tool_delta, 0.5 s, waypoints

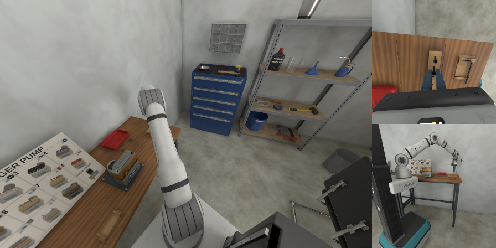R -261 607 754, 0 100 0, 99 0 -16, 9. Base. Head -51 40. Camera 1496, 0 64 76, 100 0 0

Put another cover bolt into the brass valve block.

R495500446500500499491 B500500500
